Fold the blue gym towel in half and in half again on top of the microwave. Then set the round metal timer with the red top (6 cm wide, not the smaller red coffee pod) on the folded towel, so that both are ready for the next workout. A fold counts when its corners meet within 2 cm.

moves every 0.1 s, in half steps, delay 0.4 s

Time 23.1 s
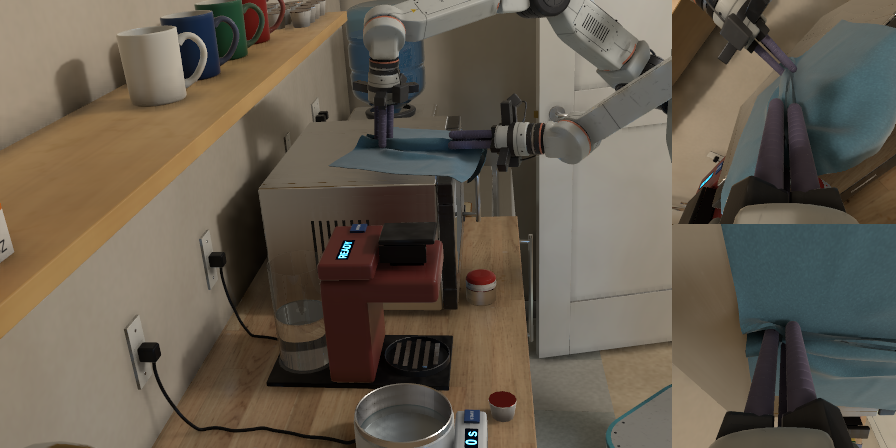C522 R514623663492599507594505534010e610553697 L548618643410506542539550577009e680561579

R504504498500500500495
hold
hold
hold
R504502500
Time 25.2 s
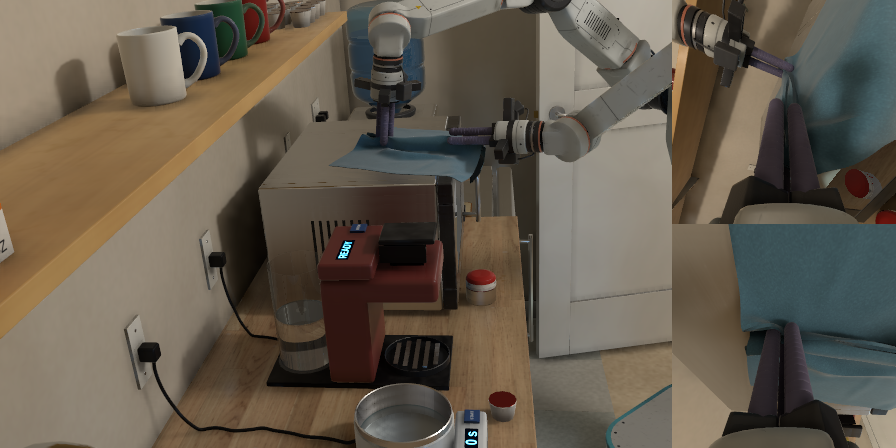C522 R514621662488599507592508538008e613551697 L548616643410505543528582550009e681554589

R506490498500496504500 L504494500467504517500
R506490496500496504500 L504492498469502514500e497500510
R506490496500496504500 L504492500473502514500e498506494
R504488498500494504500 L504492500473502514500e496504502
R504486498500494504500 L502490500469502514500e497498518
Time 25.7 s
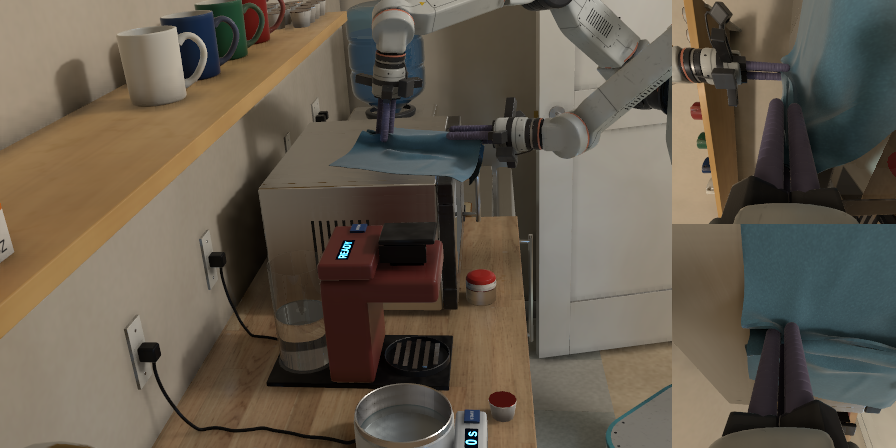C522 R514619661485599507590511542008e614549698 L547615644410505544516596521008e681550598

R504484498498492506500 L502486502467500517500e499496514
R504480498497490508500 L504484500469500516500e500498500
R506478496497492508500 L506484498469500514500e502500494
R506478494497492508500 L506484498467500515500e504500494
R504478494497490508500 L504484498469500516500e503498508
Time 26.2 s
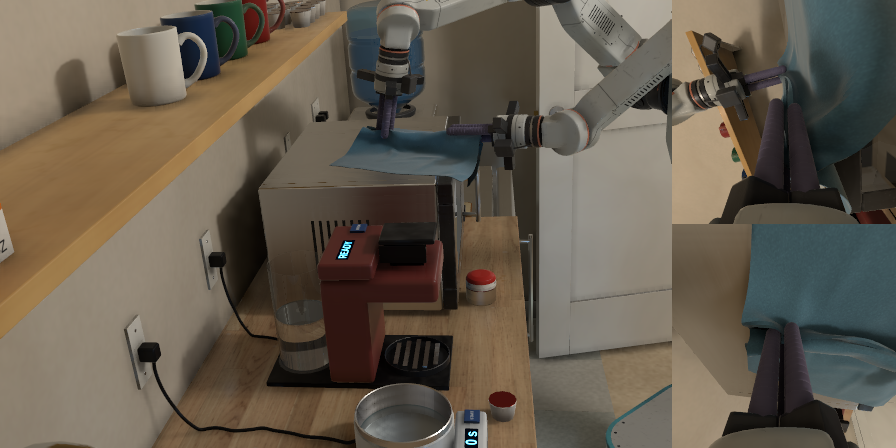C522 R514617660481598506587514547008e617546699 L547613643411506544502600492008e682549601

R504480496496490506500 L502482500469500516500e501498510
R504480498496490506500 L502484502467500515500e500498502
R504480496497490508500 L504484500469498514500e502498496
R504484496 L506488500483500509500
L506494500494500504500
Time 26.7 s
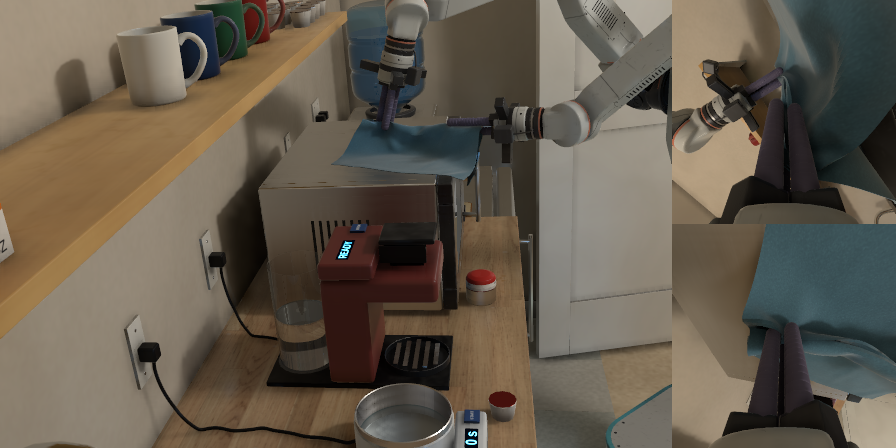C522 R514611659473596501581522554008e620543704 L548609643410505543487592462008e684547602

R504498498
L502498500
hold
hold
R506496502
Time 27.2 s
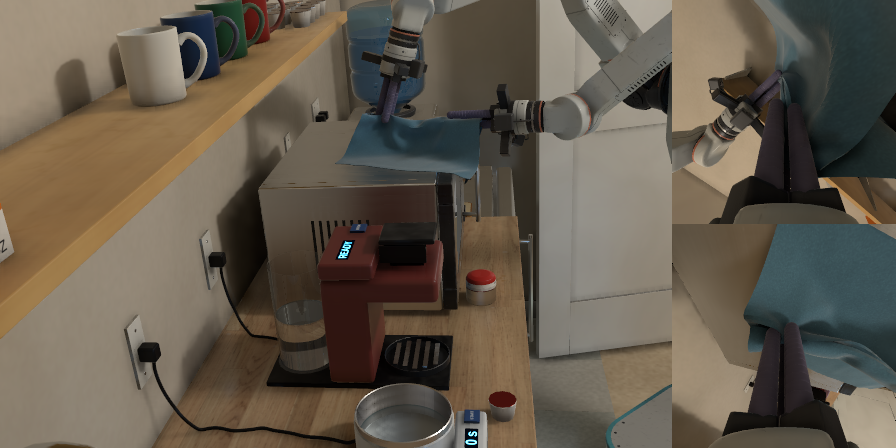C522 R514608658469595497577527558008e622541706 L548607643409505541480582446008e685546602

R504496504 L506496502
hold
R504496500 L504498502
hold
hold
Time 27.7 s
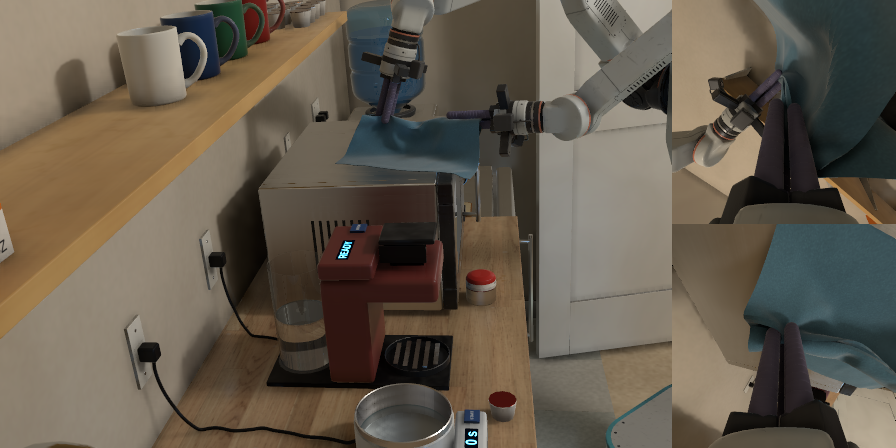C522 R514608659469595497577526558008e622541706 L547607643409505541480582446008e685546602

hold
R502494494487496509500 L502492496492500503500
R499490488475494516500 L499488492486498505500e498504494
R499486488469492518500e498498582 L502486494483498507500e499506484
R499484486467492519500 L503488490483498507500e500502494
R499486484467492517500 L501488488484498507500e499500508
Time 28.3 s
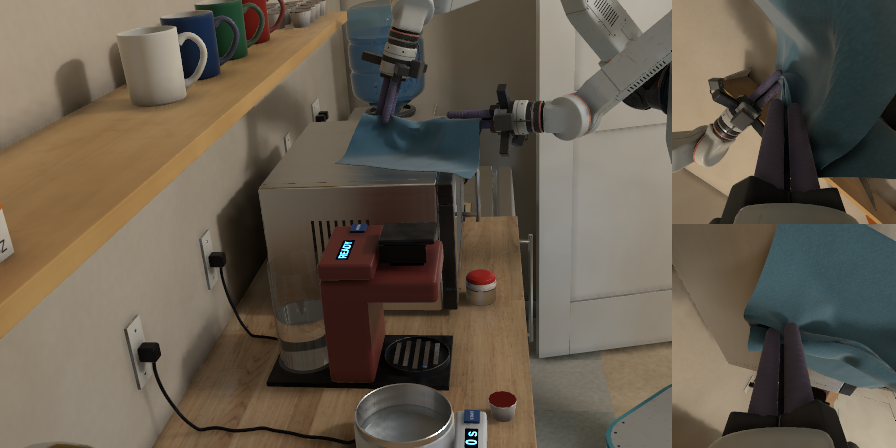C522 R514608658469595496577528558008e623540709 L548607644409505541480581445008e685545603

R501486482469490516500e489524587 L499488488484496507500e497498514
R498482480469492518500e484530583 L499486486484496507500e499500508
R496478478471492518500e489526563 L497482484484496507500e500500496
R494470468477492518500 L494472474490494505500e503502482
R489460457483492517500 L491464465494494502500
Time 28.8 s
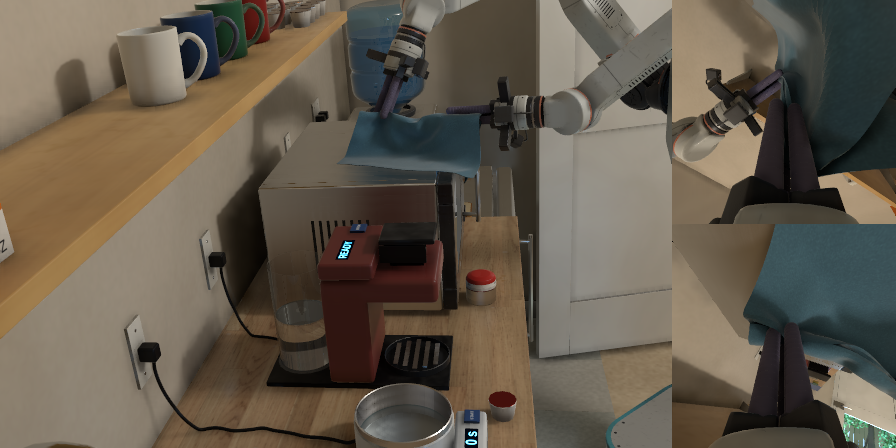C522 R513605655455583467566555551008e623541732 L547604641408506539476570433008e687544603

R486452445489492517500 L487456455496492502500
R482448441491494519500 L484450451498492500500
R482452445493496517500 L485454455500492500500
R482456447495496514500 L485458459500492500500
R478460446497496514500 L481462455500490500500
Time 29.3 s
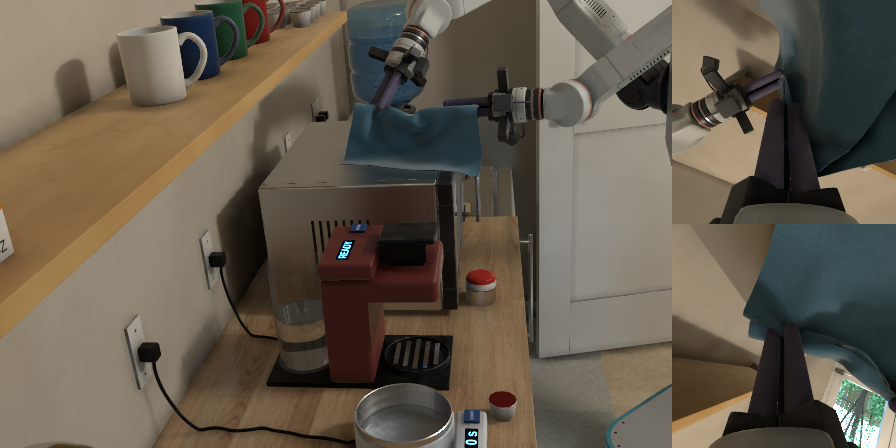C522 R510598646446566447552575541008e621545740 L544597634406505533477562425008e689543601

R471462440499496514500 L474464448500490500500
R469466434501498514500 L470468444500492500500
R467470430503498514500 L467470440500492500500
R469474430503498514500 L471474438500492502500
R469478432501498512500e476524422 L473478440500492502500
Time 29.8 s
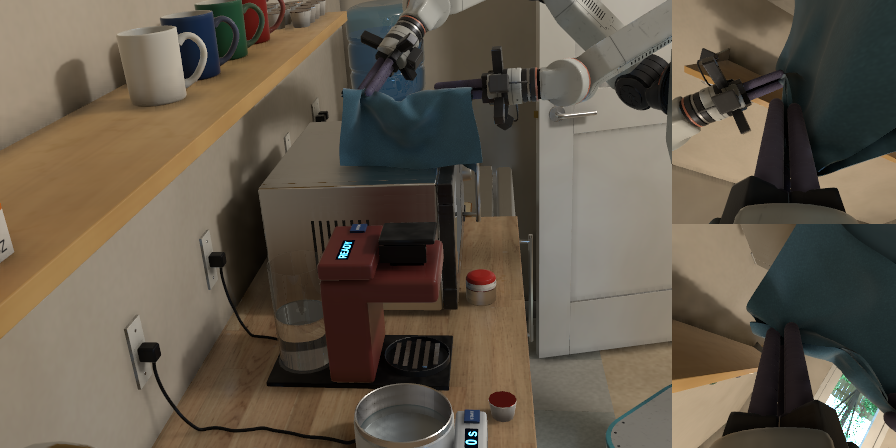C522 R503586630440556442539583540008e616546729 L538585622403506525483561423008e690543597

R473484430499500510500e476530420 L475484438
R478490427497500508500e476536420 L479492431500498500500
R480500425497500508500e476544422 L480500425e480562423
R482508427496500506500 L482508425e480568427
R486522445496500504500 L488524443e482564443
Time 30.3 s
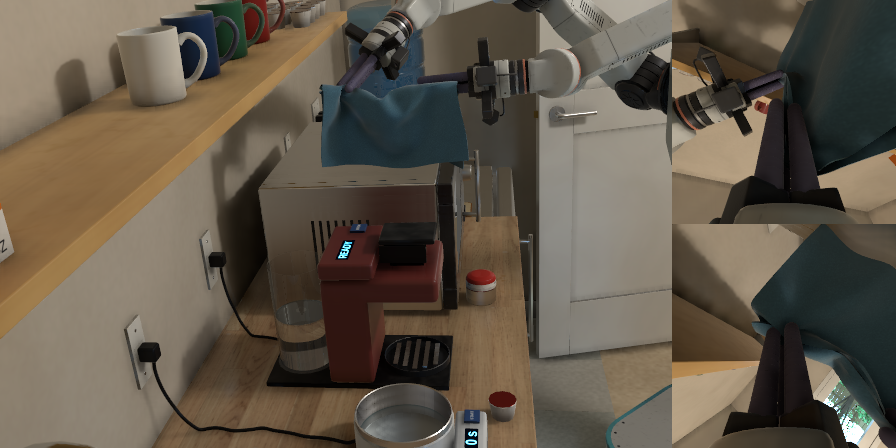C522 R493579611436551442529585543008e610551709 L528579605402505519488561422008e686550587

R489536465 L491538465e481554465
R495550488 L495552488e477538490
R500560502498500502500 L500558504e478526504
R502538506 L503540508
R504510504
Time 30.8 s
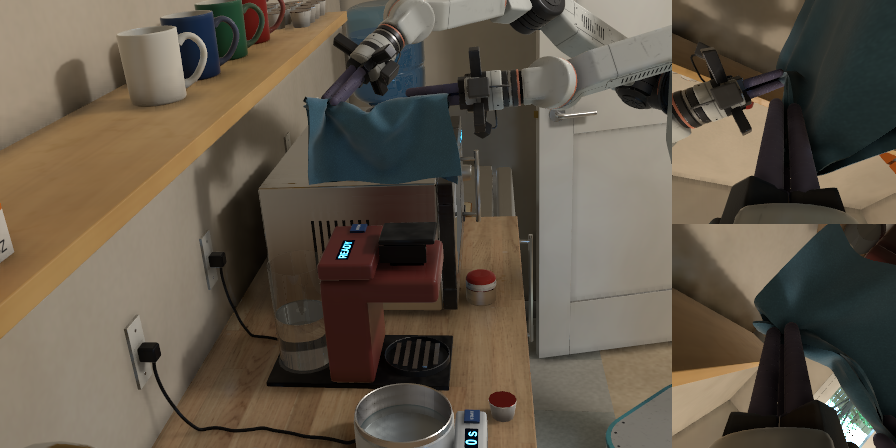C522 R487584592434547441525588541008e605561693 L522583586402506518489561422008e682564572

hold
hold
hold
hold
R502500500 L504500504
